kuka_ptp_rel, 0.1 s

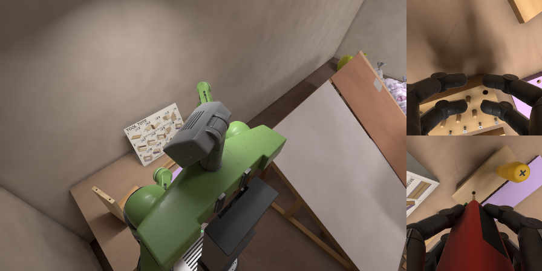R joints 32 28 66 15 53 -141 154, 536 -491 226, -2 -1 -100, -66 -75 2, 21, tips 19 -18 145, 18 19 146, -18 16 145, -18 -16 145. L joints -37 -53 79 79 47 -131 -117, 302 30 69, 1 0 -100, 93 -38 0, 16, tips 18 16 130, 18 -16 131, -18 -16 131, -18 16 131. Torso joints 731. Base. Camera -171 251 1158, 47 -49 -74, -70 -71 3

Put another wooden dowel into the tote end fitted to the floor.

R: GRIP(6.0)
L: PTP_REL {A1 -0.61, A2 -0.22, A3 0.11, A4 0.05, A5 0.03, A6 0.19, A7 0.86}
L: GRIP(15.7)
